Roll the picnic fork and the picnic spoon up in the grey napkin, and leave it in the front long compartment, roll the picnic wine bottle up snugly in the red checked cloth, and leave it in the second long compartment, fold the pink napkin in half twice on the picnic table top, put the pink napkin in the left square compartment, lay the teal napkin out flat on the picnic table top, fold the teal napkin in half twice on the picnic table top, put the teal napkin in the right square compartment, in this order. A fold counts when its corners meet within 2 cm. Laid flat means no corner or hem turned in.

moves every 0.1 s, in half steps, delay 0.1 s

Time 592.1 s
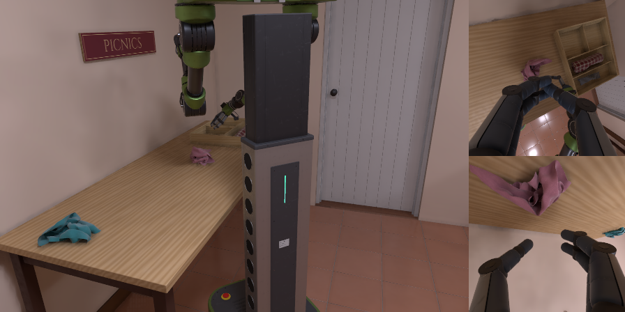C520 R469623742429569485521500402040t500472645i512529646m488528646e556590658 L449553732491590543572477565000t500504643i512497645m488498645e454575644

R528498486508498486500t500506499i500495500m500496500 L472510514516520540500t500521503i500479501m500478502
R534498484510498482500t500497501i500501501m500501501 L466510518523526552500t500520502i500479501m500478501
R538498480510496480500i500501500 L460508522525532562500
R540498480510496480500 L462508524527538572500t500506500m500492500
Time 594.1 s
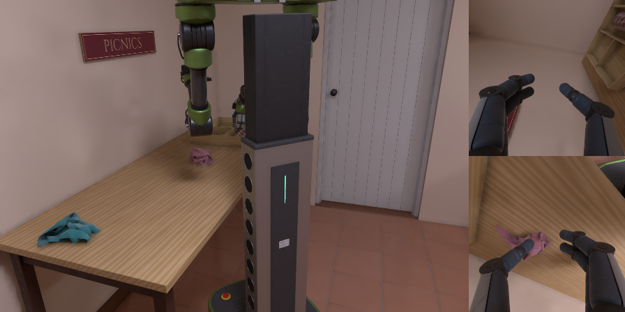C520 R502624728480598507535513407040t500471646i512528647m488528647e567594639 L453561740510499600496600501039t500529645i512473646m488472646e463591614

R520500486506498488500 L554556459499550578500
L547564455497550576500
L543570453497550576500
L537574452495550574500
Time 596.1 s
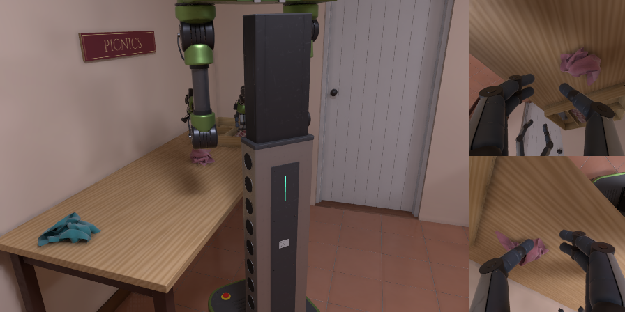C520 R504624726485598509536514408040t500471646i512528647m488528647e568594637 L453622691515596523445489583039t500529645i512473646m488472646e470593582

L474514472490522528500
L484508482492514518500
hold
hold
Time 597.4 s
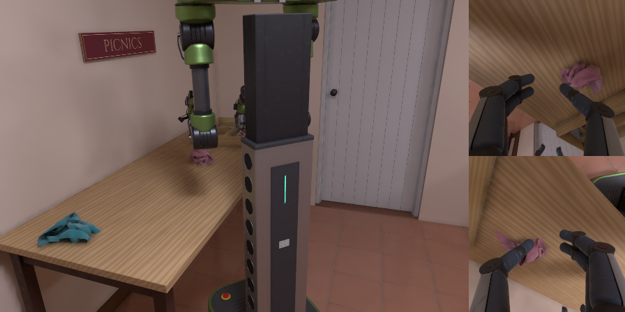C520 R504624726485598509536514408040t500471646i512528647m488528647e568594637 L450624688504599517455487589039t500529645i512473646m488472646e470593581

hold
B501498502
B504493507
B508485513
B512476521
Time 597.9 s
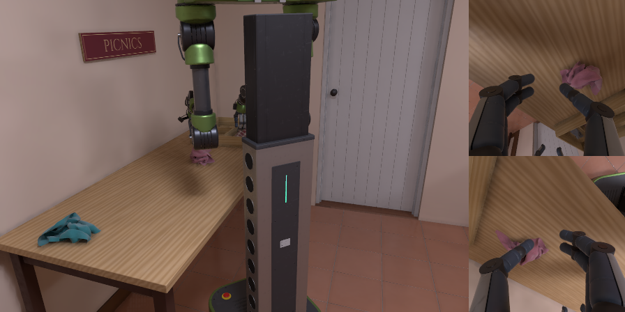C520 R503624728485598509538514409040t500471646i512528647m488528647e569594641 L449624688504598517453487588039t500529645i512473646m488472646e472593583

B516469528
B520462534
B524456539
B527451544
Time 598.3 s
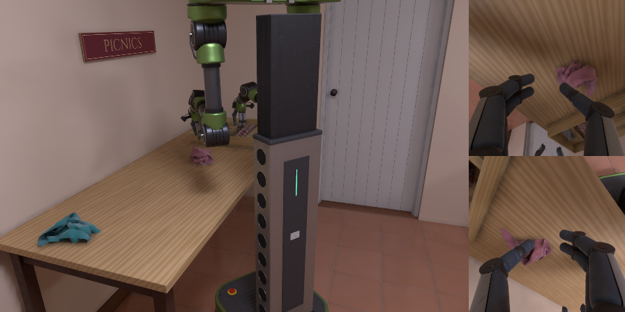C520 R501624740484598507547514413040t500471646i512528647m488528647e575594659 L452624695502599517445487582039t500529645i512473646m488472646e485593592

B530447548
B532444552
B533441554
B533440555
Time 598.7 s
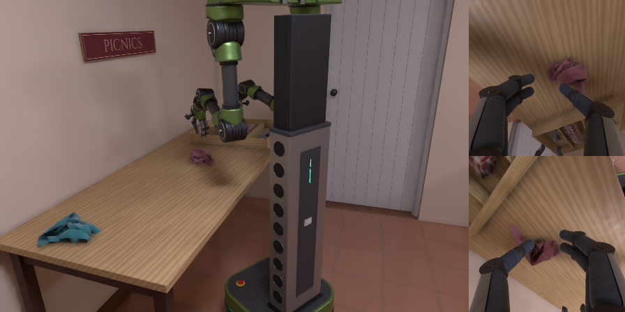C520 R495624757483598504560514421040t500471646i512528647m488528647e580594689 L453624706500599517433487573039t500529645i512473646m488472646e501593608

B534440555
B534441554
B532443552
B530446550
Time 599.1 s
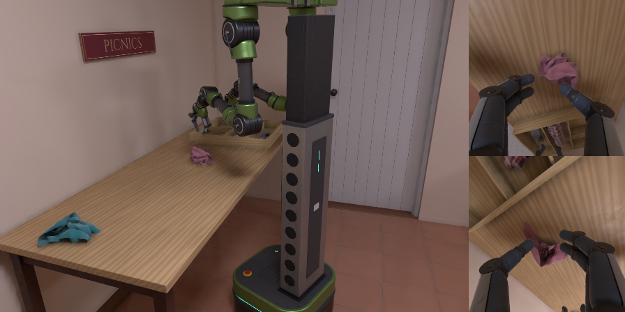C520 R486624775483598501572514432040t500471646i512528647m488528647e581594721 L453624717497599517422487561039t500529645i512473646m488472646e516593629

B528449546
B525454541
B522460536
B518467531
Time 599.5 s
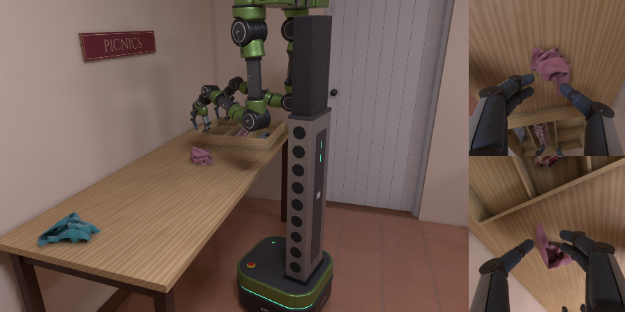C520 R476624787482598499580514442040t500471646i512528647m488528647e578594746 L451624726495599516415487550039t500529645i512473646m488472646e526593646

B514474524
B510481517
B505489510
hold
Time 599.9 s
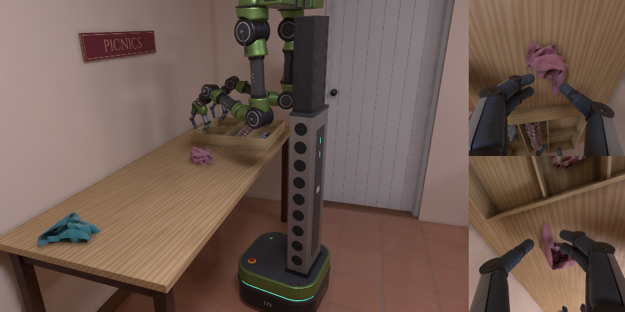C520 R471624792483598498584514447040t500471646i512528647m488528647e575594756 L450624729494599516412487545039t500529645i512473646m488472646e529593653

hold
hold
hold
hold
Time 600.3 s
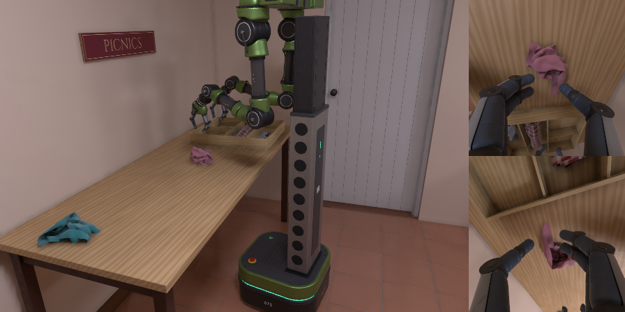C520 R472624790483598498584514447040t500471646i512528647m488528647e575594756 L450624728494599516412487545039t500529645i512473646m488472646e529593653

hold
hold
R504498498
hold
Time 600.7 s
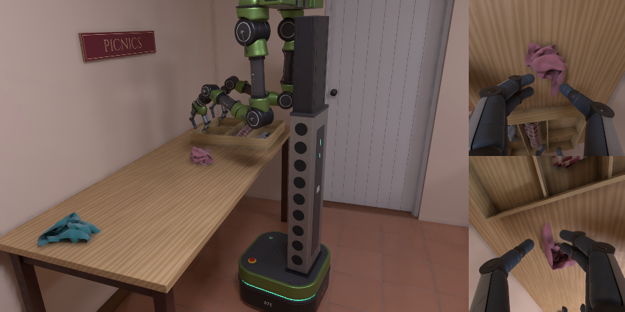C520 R472624791483598498583514447040t500471646i512528647m488528647e575594756 L450624728494599516412487545039t500529645i512473646m488472646e529593653

hold
hold
hold
R498506498t500498500i500502500m500502500 L504506502t500502500i500498500m500498500
